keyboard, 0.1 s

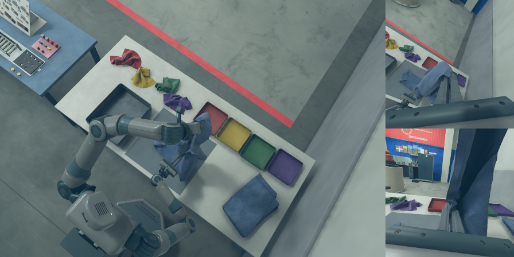R 31 1927 517, 65 17 74, 75 0 -66, 5. L 96 1248 471, 48 76 44, 86 -50 -8, 6. Base. Camera 2976, 5 94 34, 100 -5 0

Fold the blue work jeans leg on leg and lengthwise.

R> z2 L> x2
